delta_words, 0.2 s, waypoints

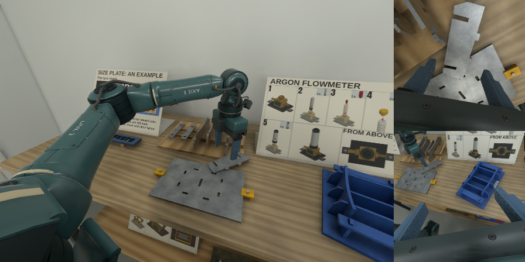R 350 39 3, -8 60 80, 99 -1 11, 110. L 92 288 412, 0 100 1, 45 1 -90, 75. Base. Head 34 28. Camera 366, 0 48 88, 100 0 0

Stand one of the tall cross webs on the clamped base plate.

R right 0 L left 1 down 28 away 1 tipaway 0 B500500500
